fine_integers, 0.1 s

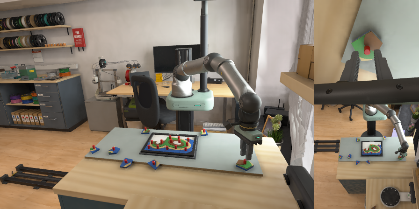R 666 330 69, 0 0 -100, -90 -44 0, 24. Base. Camera 1441 170 544, -92 -24 -31, -23 97 -6
66643,33036,6851,-26626,16600,8,2447,0,0,0

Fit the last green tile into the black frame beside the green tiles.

66625,33014,5375,-26628,16594,7,2479,2,-9,0
